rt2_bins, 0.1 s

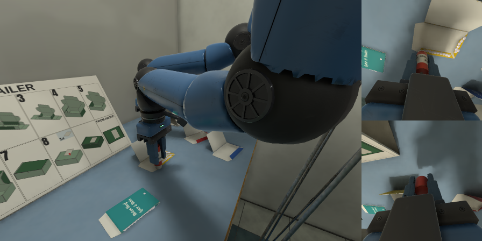R 588 -47 64, -1 10 -100, 9 -99 -10, 26. L 443 60 43, 1 -4 -100, 9 -100 4, 24. Base. Camera 132 363 321, 55 -75 -35, -81 -59 -2

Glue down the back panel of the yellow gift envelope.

0 127 131 128 128 128 128 255 128 128 126 128 128 128 255 128 128 128
